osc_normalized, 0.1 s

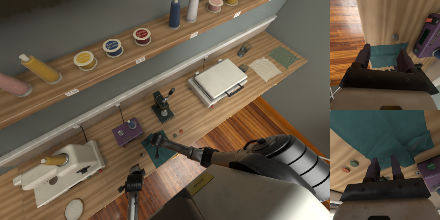R 296 -34 113, 0 0 -100, 45 89 0, 30. L 209 177 202, 19 4 -98, 97 -15 18, 67. Base. Head -34 69. Camera 206 -31 1012, 30 -20 -93, -56 -83 0

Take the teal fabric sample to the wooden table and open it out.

[-0.072, -0.045, -0.011, 0.001, 0.001, -0.175, 0.37, -0.017, -0.063, -0.067, -0.010, 0.028, 0.018, -0.24, 0.000, 0.000, 0.000, 0.000, 0.000]
